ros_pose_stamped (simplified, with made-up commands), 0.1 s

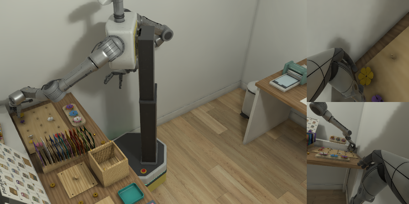R 163 -140 58, 32 54 -78, 87 16 47, 104, tips 9 -10 133, 25 112 135, 6 113 135, -11 113 131. L 778 206 33, 15 11 -98, -60 80 0, 25, tips 15 -22 122, 17 -80 124, 7 -47 80, -11 -44 71. Base. Camera -226 1709 1349, 3 -79 -62, -100 -4 0
right_pose: {position: {x: 0.1625, y: -0.1403, z: 0.0582}, orientation: {x: -0.560, y: -0.759, z: -0.330, w: 0.031}}
right_gripper: {position: 0.1037}
right_thumb: {thumb_x: 0.0088, thumb_y: -0.0100, thumb_z: 0.1331}
right_index: {index_x: 0.0249, index_y: 0.1123, index_z: 0.1349}
right_middle: {middle_x: 0.0065, middle_y: 0.1127, middle_z: 0.1353}
right_ring: {ring_x: -0.0114, ring_y: 0.1132, ring_z: 0.1313}
left_pose: {position: {x: 0.7776, y: 0.2063, z: 0.0329}, orientation: {x: -0.316, y: 0.944, z: 0.030, w: 0.090}}
left_gripper: {position: 0.0247}
left_thumb: {thumb_x: 0.0151, thumb_y: -0.0223, thumb_z: 0.1220}
left_index: {index_x: 0.0166, index_y: -0.0796, index_z: 0.1239}
left_middle: {middle_x: 0.0070, middle_y: -0.0469, middle_z: 0.0799}
left_ring: {ring_x: -0.0107, ring_y: -0.0436, ring_z: 0.0712}
base: {forward: 0.0000, left: 0.0000, turn_left: 0.000}

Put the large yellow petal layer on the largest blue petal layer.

right_pose: {position: {x: 0.1626, y: -0.1402, z: 0.0583}, orientation: {x: -0.560, y: -0.760, z: -0.329, w: 0.031}}
right_thumb: {thumb_x: 0.0088, thumb_y: -0.0099, thumb_z: 0.1331}
right_index: {index_x: 0.0249, index_y: 0.1122, index_z: 0.1349}
right_middle: {middle_x: 0.0065, middle_y: 0.1127, middle_z: 0.1354}
right_ring: {ring_x: -0.0114, ring_y: 0.1131, ring_z: 0.1314}
left_pose: {position: {x: 0.7778, y: 0.2062, z: 0.0197}, orientation: {x: -0.314, y: 0.945, z: 0.029, w: 0.090}}
left_thumb: {thumb_x: 0.0153, thumb_y: -0.0221, thumb_z: 0.1219}
left_index: {index_x: 0.0166, index_y: -0.0795, index_z: 0.1237}
left_middle: {middle_x: 0.0070, middle_y: -0.0469, middle_z: 0.0798}
left_ring: {ring_x: -0.0107, ring_y: -0.0437, ring_z: 0.0711}
